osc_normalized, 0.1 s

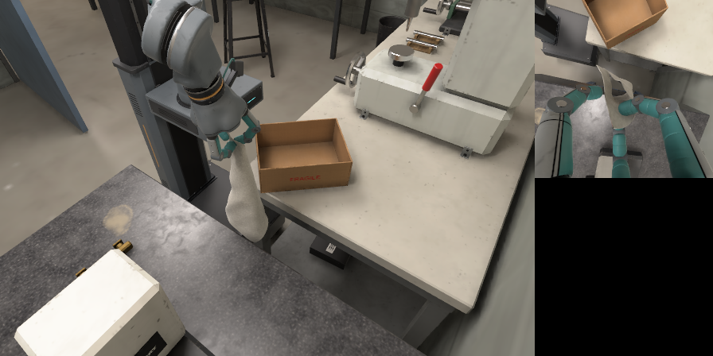R 514 -308 332, 4 28 -96, 96 -27 -4, 22, tips 0 -43 147, 6 -2 131, -8 -4 131. Camera 866 -655 771, -43 53 -73, 80 60 -3

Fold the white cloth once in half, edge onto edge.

[0.004, -0.006, -0.059, 0.072, -0.014, -0.023, 0.68, 0.000, 0.000, 0.000, 0.000, 0.000, 0.000, 0.000, 0.000, 0.000]
